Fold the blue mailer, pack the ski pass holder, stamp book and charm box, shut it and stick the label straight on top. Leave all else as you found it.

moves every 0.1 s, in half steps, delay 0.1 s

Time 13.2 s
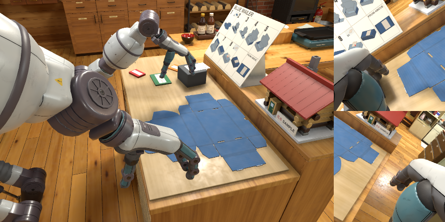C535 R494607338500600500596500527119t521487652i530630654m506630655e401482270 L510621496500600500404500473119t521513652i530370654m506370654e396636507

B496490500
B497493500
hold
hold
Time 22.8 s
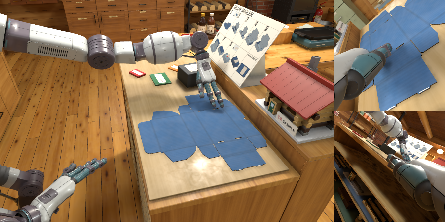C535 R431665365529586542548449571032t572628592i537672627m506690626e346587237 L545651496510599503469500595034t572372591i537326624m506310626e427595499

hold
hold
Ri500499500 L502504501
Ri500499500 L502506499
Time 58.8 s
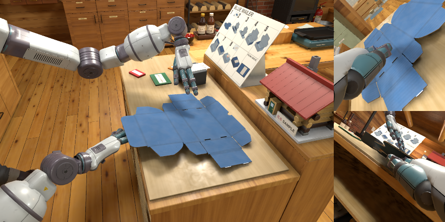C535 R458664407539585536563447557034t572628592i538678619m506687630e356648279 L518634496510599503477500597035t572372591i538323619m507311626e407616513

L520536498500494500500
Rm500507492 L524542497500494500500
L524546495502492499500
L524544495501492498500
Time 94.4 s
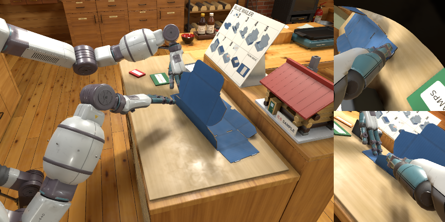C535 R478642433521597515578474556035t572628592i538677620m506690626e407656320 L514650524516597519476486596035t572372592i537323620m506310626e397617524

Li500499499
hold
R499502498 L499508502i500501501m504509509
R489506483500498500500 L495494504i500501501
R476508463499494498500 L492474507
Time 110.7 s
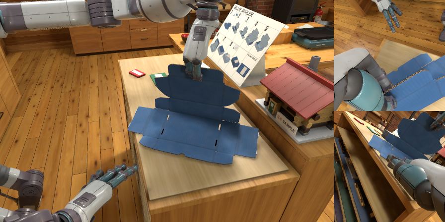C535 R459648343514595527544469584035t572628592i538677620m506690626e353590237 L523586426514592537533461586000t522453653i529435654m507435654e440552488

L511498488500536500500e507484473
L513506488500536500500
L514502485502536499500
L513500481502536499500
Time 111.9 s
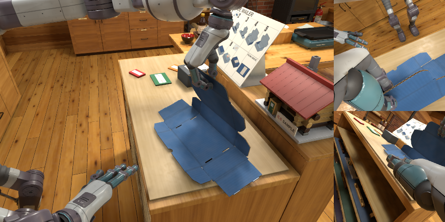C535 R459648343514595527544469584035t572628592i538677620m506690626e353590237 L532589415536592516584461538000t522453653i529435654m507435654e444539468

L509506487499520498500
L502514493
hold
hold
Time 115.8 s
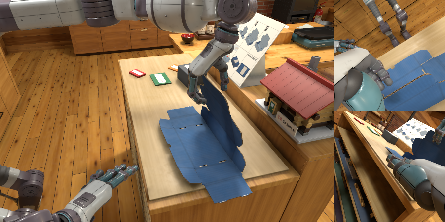C535 R459648343514595527544469584035t572628592i538677620m506690626e353589237 L534596413533594510590466526058t522482653i529403655m506403654e445543459

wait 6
R506500507500502500500 L500484500498498501500
R511502516498502501500 L498466499499494502500
R516502525498502501500 L492456500497486505500
R516504531498504501500 L486460502494478508500e495474512
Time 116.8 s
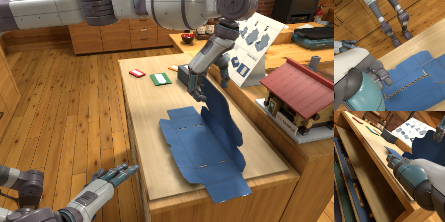C535 R460648344514595527545470584035t572628592i538677620m506690626e356588237 L534592413532594509590467528059t522482653i529403655m506403654e445541459

R518504532498504501500e555470496 L471472509492470507500e493474554
R516502533498504501500e560464497 L455484511492468507500e489488589
R517500535498504501500e562462498 L448492514489466505500e487502602
R513506538498504501500e563466502 L450502515489466505500
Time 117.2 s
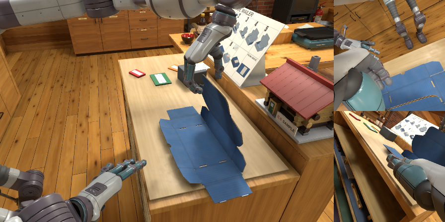C535 R464649350514596525548471583035t572628592i538677620m506690626e368582236 L528586413526596511584472546059t522482653i529403655m506403654e443537468

R518502539498504501500 L461498516489466503500
R517504535498504501500e575450507 L471502515487468504500
R513504530498504501500e550480508 L480506516488472502500
R507504525e516528510 L486510515489476499500
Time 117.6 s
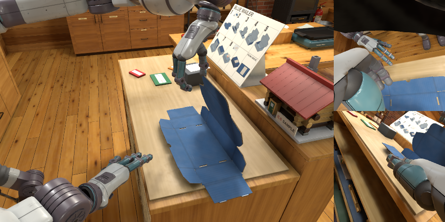C535 R467650358514596523551473582035t572628592i538677620m506690626e382573236 L519586416521597510571477567059t522482653i529403655m506403654e440539487

R506502525498502501500e496566514 L487508512491478498500
R500506529498504501500e491582517 L483516513489476499500e481532556
R500506534498504501500e492586521 L480518516489472499500e476540566
R496508537498506501500 L482528524487468500500e469540572
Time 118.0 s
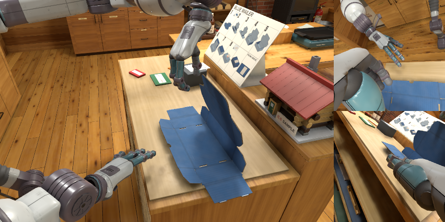C535 R468651364513597521553475581035t572628592i538677620m506690626e384583239 L516588419521597508558481579059t522482653i529403655m506403654e436542498

R497506539498506501500 L487528525487466498500e467530570
R495508539498508501500 L485530521487466498500
R494510537498510501500 L486534515487468498500
R494508535496512501500 L489534514487468498500
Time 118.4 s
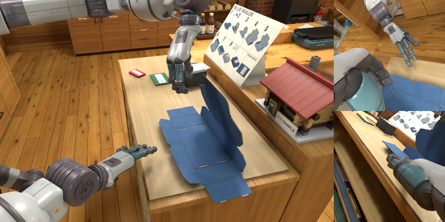C535 R467653371513597519557477579035t572628592i538677620m506690626e383601245 L513594423521598505537488592059t522482653i529403655m506403654e430549512

R492506536496510501500 L491538513489466497500
R493506538498510501500 L498548515491466497500e468526545
R493508538499510502500 L509558516490468495500e470526538
R488510537499510502500 L520570517492468494500e476532530
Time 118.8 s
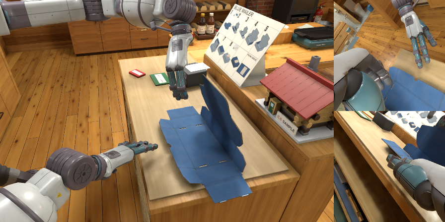C535 R466654380514598516564479574035t572628592i538677620m506690626e382619256 L511603426522598503510495599059t522482653i529403655m506403654e422556524

R488512535498510501500 L527576519494470493500e480536523
R488512537498510501500 L530580518494472493500e484538517
R493508538496510501500 L532574517493472492500e487534512
R493510538496510501500 L530580516496474493500e492538507
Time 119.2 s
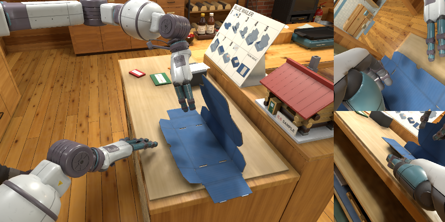C535 R463657387513598514569481569035t572628592i538677620m506690626e382631265 L517618430525597503488500599059t522482653i529403655m506403654e419564528

R494506537498512501500 L534574515496478495500e495534497
R498508534498512501500 L537580512497486497500e504538486
R504506534498510501500 L543578510499492496500
R506508527500508500500 L536570508501496498500
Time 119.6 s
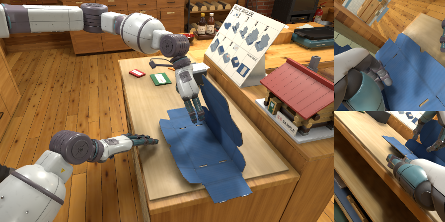C535 R462659395513598511575483564035t572628592i538677620m506690626e383641276 L524634433527596504475503597059t522482653i529403655m506403654e419572525

R508502520500506500500 L530544508
R503502511 L514522504499498498500
L504508501
hold
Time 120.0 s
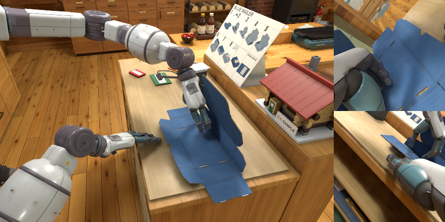C535 R464659399513599511578483561035t572628592i538677620m506690626e384644280 L529643434527596505473503596059t522482653i529403655m506403654e420575523

L500500500502500499500
hold
hold
R504500501 L500504500
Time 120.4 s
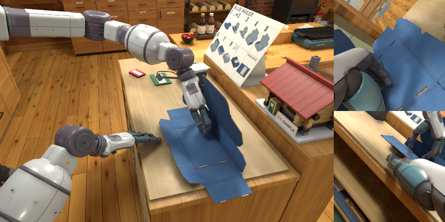C535 R464659399513599511577483561035t572628592i538677620m506690626e384644280 L529643434528596505473503596059t522482653i529403655m506403654e420575523

R509498502 L498506499
R514498504 L495512497
R519500507 L496516499
R521502506 L496518499
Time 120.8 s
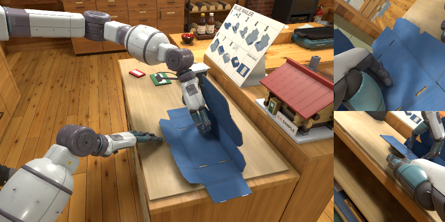C535 R465659399513599511577483561035t572628592i538677620m506690626e385645281 L529644434528596505473503596059t522482653i529403655m506403654e420576523

R520500504 L496518501
R516500504 L496518501i501499500
R512500505 L498520499
R509500503 L498522499t501500500
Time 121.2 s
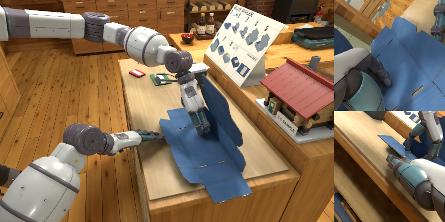C535 R469659400513599511577483561035t572628592i538677620m506690626e388645283 L528645434528596505472503596058t521481653i529403654m506403654e420577523

Rm500501499
Rm500501498 Lt502499501
R502502501 Li502499501
Rm500501498 Lt503499501i503499501
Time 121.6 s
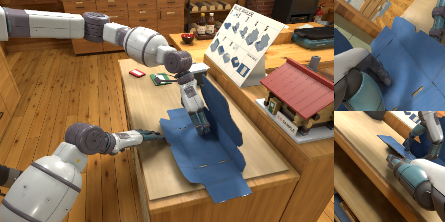C535 R470659400513599511577483561035t572628592i538677620m506690626e388645284 L528645434528596505472503596059t520482653i529403654m506403654e420577523

Rm500500499
L500522500
R504502501m500500501 Lt503499500
Rm500501500 Lt503499500
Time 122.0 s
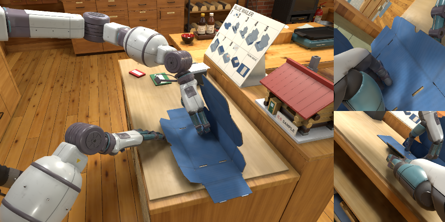C535 R470659401514599511577483561035t572628592i538677620m506690625e388645284 L528645434528596505472503596058t520482653i530403655m506403654e420577523

Rm500500501
L498522501t503499500i502498500
Lt504498500
R502500501
R505496503 L498520499e501500498
R507492502
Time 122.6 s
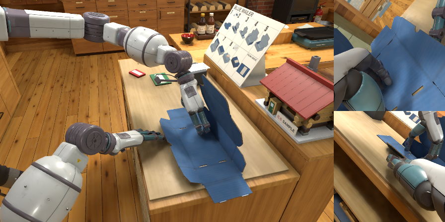C535 R470659401514599511577483561035t572628592i538677620m506690626e389645284 L528645434528596505472503596058t521481653i530403654m506403654e420577523

R509486502m500501499 L498518499
R511482501m500501498 L498516499t504499500
R513478502
R513480502
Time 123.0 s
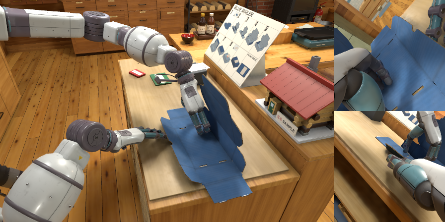C535 R472656401513599510577483561035t572628592i538677620m507689627e391645285 L528645434528596505472503596058t521481653i530402654m506403654e420576523

R512482505
R512484505
R516484506m499504496
R519484507m499504495
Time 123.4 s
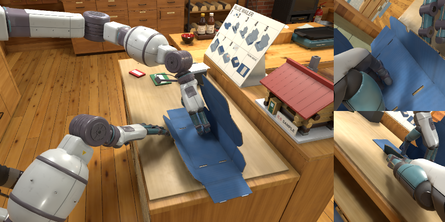C535 R474652402513599510577484561034t572628592i538677620m507686629e396644287 L528645434528596505472503596058t522481653i530402654m506403654e420576523

R519488507m499505494 Li501500501
R521490506m498507492
R523492506m498507492
R525494505m498508491 Lt503499501
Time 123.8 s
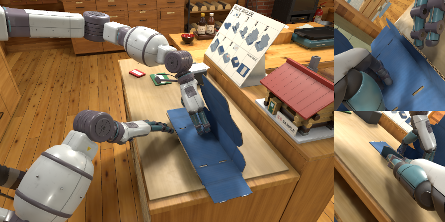C535 R478650403513599510577484561033t572628592i538677620m507685631e399644289 L528645434528596505472503596058t522481653i530403655m506403654e420576523

R524494503m498509490
R525494505 Lt502499501i501499500
R523496508m498509489
R523500508m498508490
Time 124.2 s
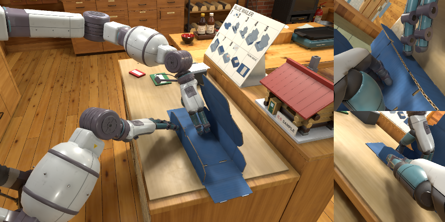C535 R481649404513599510577483561035t572628592i538677620m507689627e402644290 L528645434528596505472503596058t522481654i530403655m506403654e420576523

R523502508 Lt503500500
R525502505
R523506506m499501499
R520508504m499500500 Lt502500499
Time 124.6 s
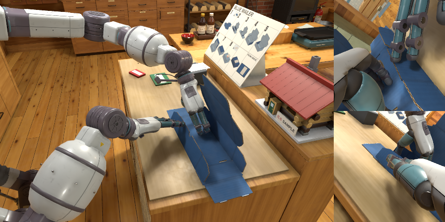C535 R486648405513599511577483561038t572628592i538677620m506695620e404644293 L528645434528596505472503596058t522481654i530403655m506403654e420576523

R516508504m499499501
R511508503 Li500499500
Rm499499501
Rm499499501
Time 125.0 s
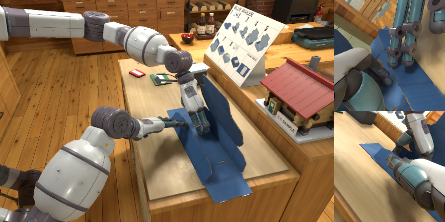C535 R488649406514598511577482561037t572628592i538677620m506693621e405644294 L528645434528596505473503596058t522481653i530403655m506403654e420577523

R504504499
Rm499498502
Rm499497503 Lt503500501i501499500
R504508501m498497503
R509510502
R511514503
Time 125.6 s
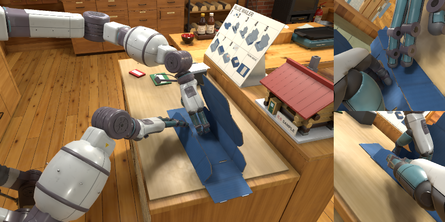C535 R489649406515598511577482561036t572628592i538677620m506692622e405644294 L528645434528596505473503596058t521481653i530402654m506403654e420576523

R511514503
R509514502
R504512501m499497504
hold
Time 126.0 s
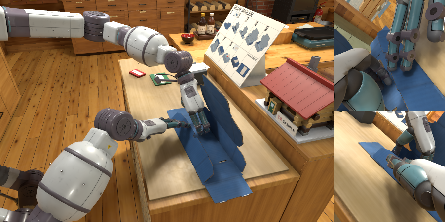C535 R491651407515598511577481561037t572628592i538677620m506692622e405645295 L528645434528596505473503596058t521481653i530402654m506403654e420576523

hold
Rm499496505
Rm498495506
Rm498495507 Li501500501
Rm499494507 Lt502501500
Rm499493508
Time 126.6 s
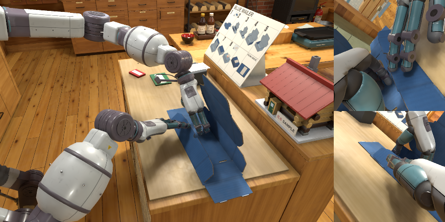C535 R491651407515598511577481561037t572628592i538677620m506692623e405645295 L528645434528596505473503596058t521481653i530403655m506403654e420576523

Rm499494507
Rm499494507
Rm499494507
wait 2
Li501499500
hold
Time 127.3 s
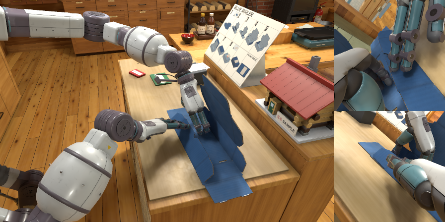C535 R491651407516598512577480561035t572628592i538677620m506690626e405645295 L528645434528596505473503596058t521481653i530403655m506403654e420577523

hold
Rm499494507
hold
Rm499494506 Li502499500
Rm499496505
hold
Rm500495505 Li501499500
Rm500490509
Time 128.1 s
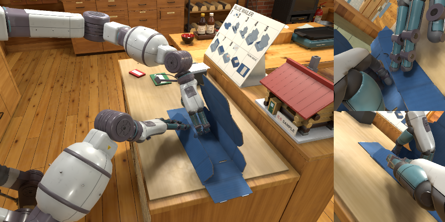C535 R491651407516598512577481561035t572628592i538677620m506690626e405645295 L528645434528596505472503596058t521481653i530403655m506403654e420576523

hold
Rm499496503
hold
Rm499499501 Lt502501501
Rm498499501 Li500499500
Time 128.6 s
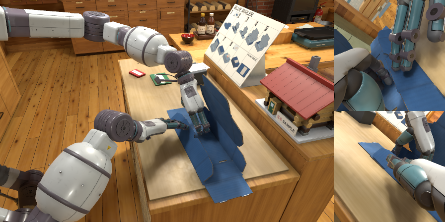C535 R490651407516598512577480561034t572628592i538677620m507687628e404645294 L528645434528596505472503596058t521481653i530403654m506403654e420576523

hold
R504506501m498499501
Rm498499501 Lt503501500
hold
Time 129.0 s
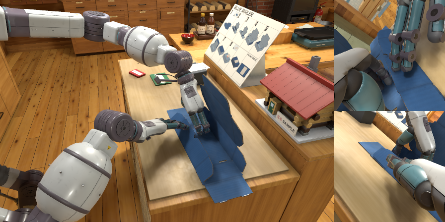C535 R490651407515598512577481561034t572628592i538677620m507687628e405645294 L528645434528596506472502596058t521481654i530403654m506403654e420576523

Rm498500501
hold
Rm498500500 Li501500501
Rm498500499
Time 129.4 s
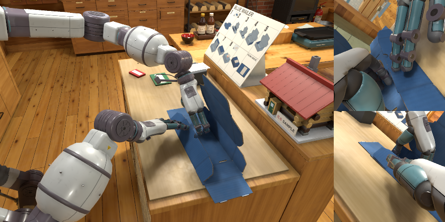C535 R490652407515598512577481561034t572628592i538677620m507688628e405645294 L528645434528596505473503596058t521481653i530403654m506403654e420576523

Rm498501499 Lt503501500
Rm498500500
hold
Rm498501499
hold
Li500499500
Rm497502498
hold
Rm497502498
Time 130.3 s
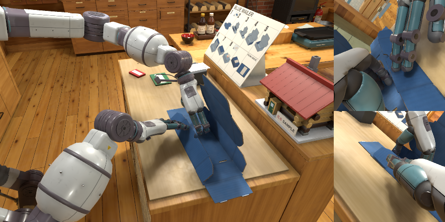C535 R490652407515598511577481561035t572628592i538677620m506689626e405645294 L528645434528596505473503596058t521482653i530403655m506403654e420577523

hold
Li501499500
Rm498502497
hold
Lt504500500
hold
Rm498501499
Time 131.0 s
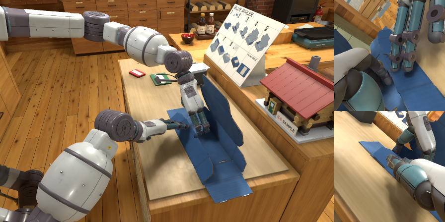C535 R490652407515598511577481561036t572628592i538677620m506691624e405645295 L528645434528596505473503596058t521481653i530403654m506403654e420576523

hold
Rm498500500
hold
hold
Rm498499501 Lt503500501
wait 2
Rm498499502
hold
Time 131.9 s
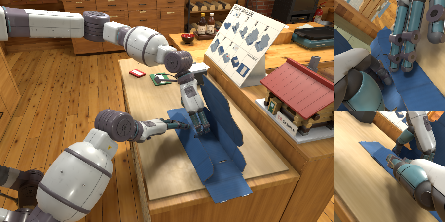C535 R490652407515598511577481561036t572628592i538677620m506691624e405645295 L528645434528596505473503596058t521481654i530403654m506403654e420576523

Rm498498502
Rm499500500 Li500500501
Lt503501500
Rm499499501
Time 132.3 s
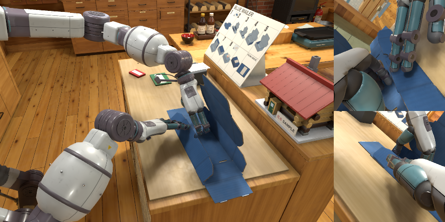C535 R490652407515598511577481561036t572628592i538677620m506690625e405645295 L528645434528596505473503596058t521481654i530403655m506403654e420576523

Rm499500499
hold
Rm499498502 Li501499500
hold
